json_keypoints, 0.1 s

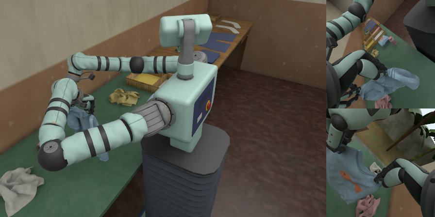R 487 182 363, 0 0 -100, 5 100 0, 0, tips 10 36 103, 17 34 102, 4 46 108. L 369 182 364, 0 0 -100, -9 100 0, 0, tips 13 -32 105, 18 -40 105, 5 -41 104. Base. Camera -297 767 1016, 37 -71 -60, -88 -47 2
{"right": {"points": [487.6, 181.7, 483.0, 486.7, 171.5, 363.0, 487.7, 191.5, 363.0], "thumb": [10.0, 36.1, 103.4], "index": [17.0, 34.1, 102.4], "middle": [4.2, 46.5, 107.8]}, "left": {"points": [368.9, 181.3, 484.4, 368.0, 191.8, 364.4, 369.8, 171.9, 364.3], "thumb": [12.7, -31.6, 104.7], "index": [18.3, -40.4, 105.0], "middle": [4.9, -41.4, 103.6]}, "base": [0.0, 0.0, 0.000]}

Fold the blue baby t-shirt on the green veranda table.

{"right": {"points": [488.3, 181.3, 462.2, 487.5, 171.2, 342.2, 488.4, 191.1, 342.2], "thumb": [16.5, 61.5, 89.7], "index": [15.5, 22.2, 95.1], "middle": [4.1, 29.9, 99.1]}, "left": {"points": [369.8, 181.7, 463.8, 368.9, 192.1, 343.8, 370.8, 172.2, 343.7], "thumb": [16.7, -62.2, 88.8], "index": [14.3, -19.9, 93.7], "middle": [3.9, -35.7, 100.1]}, "base": [0.0, 0.1, 0.000]}
